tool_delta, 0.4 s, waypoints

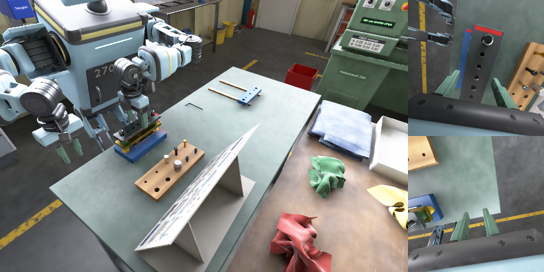R -385 511 460, 0 100 0, -58 0 -82, 30. L -237 536 673, 0 100 0, 82 0 -58, 70. Base. Camera 660, 3 67 74, 100 -4 0

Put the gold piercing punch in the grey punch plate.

R573354517500500500500 L637507470 B500500500
